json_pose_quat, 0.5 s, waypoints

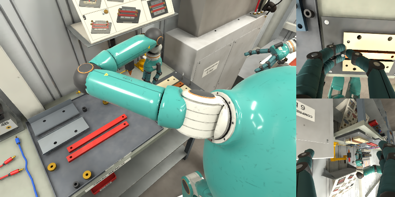R 398 -284 151, 26 79 -56, -95 31 0, 126, tips 0 -75 146, 12 74 147, -12 74 147. L 445 228 108, 0 0 -100, 37 -93 0, 0, tips 0 8 145, 12 -9 146, -12 -8 146. Base. Camera -146 431 683, 64 -20 -74, -29 -96 0
{"right": {"position": [0.398, -0.284, 0.151], "rotation": [0.381, -0.517, 0.715, 0.276], "gripper": 0.126, "thumb": [0.000, -0.075, 0.146], "index": [0.012, 0.074, 0.147], "middle": [-0.012, 0.074, 0.147]}, "left": {"position": [0.445, 0.228, 0.108], "rotation": [0.001, 0.982, 0.190, 0.002], "gripper": 0.000, "thumb": [0.000, 0.008, 0.145], "index": [0.012, -0.009, 0.146], "middle": [-0.012, -0.008, 0.146]}, "base": [0.000, 0.000, 0.000]}

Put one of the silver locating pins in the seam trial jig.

{"right": {"rotation": [0.381, -0.517, 0.715, 0.277]}, "left": {"position": [0.502, 0.128, 0.102], "rotation": [0.002, 0.982, 0.190, 0.002], "thumb": [0.000, 0.004, 0.143], "index": [0.012, -0.006, 0.145], "middle": [-0.012, -0.006, 0.145]}}
